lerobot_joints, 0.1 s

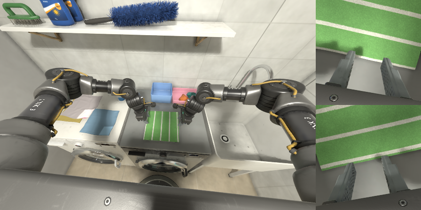R joints 82 24 -106 98 -57 -9 70, 513 -107 391, 7 24 -97, 100 1 8, 42. L joints 83 25 -107 99 -57 -10 71, 511 116 391, 8 -23 -97, -100 0 -8, 42. Torso joints 865. Base. Head 5 50. Camera 127 7 1006, 64 6 -77, 9 -100 0
{"right_j1.pos": 82.4, "right_j2.pos": 23.7, "right_j3.pos": -106.2, "right_j4.pos": 97.9, "right_j5.pos": -57.1, "right_j6.pos": -9.4, "right_j7.pos": 70.3, "right_grip.pos": 38, "left_j1.pos": 82.6, "left_j2.pos": 24.9, "left_j3.pos": -106.6, "left_j4.pos": 98.9, "left_j5.pos": -57.0, "left_j6.pos": -9.7, "left_j7.pos": 70.7, "left_grip.pos": 39, "t1.pos": 864.7, "forward.pos": 0.0, "left.pos": 0.0, "turn_left.pos": 0.0, "pan.pos": 5.1, "tilt.pos": 49.9}

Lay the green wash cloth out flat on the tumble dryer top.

{"right_j1.pos": 82.3, "right_j2.pos": 21.1, "right_j3.pos": -106.2, "right_j4.pos": 89.7, "right_j5.pos": -57.4, "right_j6.pos": -5.1, "right_j7.pos": 66.2, "right_grip.pos": 38, "left_j1.pos": 82.5, "left_j2.pos": 23.0, "left_j3.pos": -106.6, "left_j4.pos": 91.2, "left_j5.pos": -57.1, "left_j6.pos": -5.3, "left_j7.pos": 66.3, "left_grip.pos": 39, "t1.pos": 864.7, "forward.pos": -0.1, "left.pos": 0.0, "turn_left.pos": 0.0, "pan.pos": 5.1, "tilt.pos": 49.9}
